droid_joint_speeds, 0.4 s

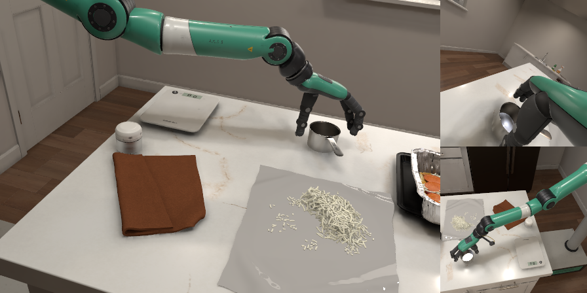R joints -16 57 32 1 -42 -1, 940 263 55, 16 5 -99, 95 28 17, 112, tips 22 -8 153, 30 124 155, 6 124 154. Camera 904 -684 544, -21 82 -53, 96 29 7

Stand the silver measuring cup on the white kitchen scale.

[0.00, 0.04, -0.19, 0.00, 0.14, 0.00, 0.06, 0.000, 0.000, 0.000, 0.000, 0.000, 0.000, 0.000, 0.000, 0.000]
